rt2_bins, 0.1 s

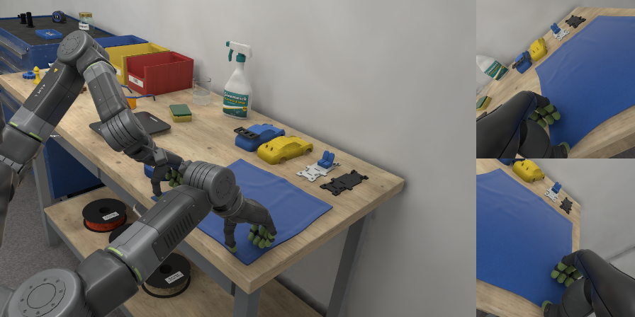R 671 71 22, 2 2 -100, 76 64 3, 40, tips 15 20 124, 21 74 125, 4 74 126, -12 75 122, -28 77 109. L 484 237 25, 2 2 -100, -66 -75 -3, 40, tips 15 -20 124, 21 -74 125, 4 -74 126, -12 -75 122, -28 -77 109. Camera 632 -619 595, 1 88 -47, 100 3 8

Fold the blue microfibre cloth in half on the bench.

0 128 128 127 128 128 128 150 128 128 128 128 128 128 128 128 128 128 128 128 128 128 128 128 128 127 128 128 128 150 128 128 128 128 128 128 128 128 128 128 128 128 128 128 128
